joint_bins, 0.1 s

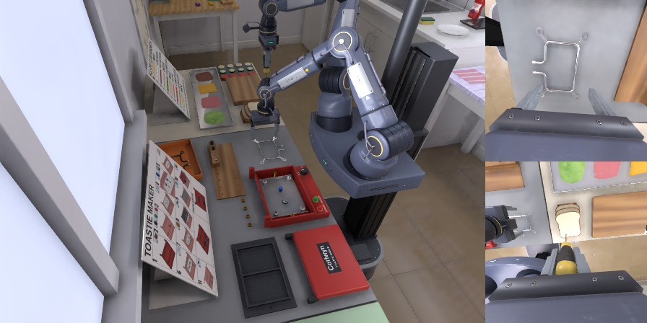R joints -31 -10 -36 105 -26 82 -1, 319 -354 1110, 0 0 -100, 0 -100 0, 29. L joints -75 69 -43 89 34 52 113, 373 -142 881, 0 0 -100, 100 -1 0, 90. Torso joints 525. Base. Camera 662 840 1691, -14 -71 -69, -98 20 -1

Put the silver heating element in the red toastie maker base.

128 128 128 128 128 128 128 1 127 130 130 130 129 125 128 208 128 128 128 128
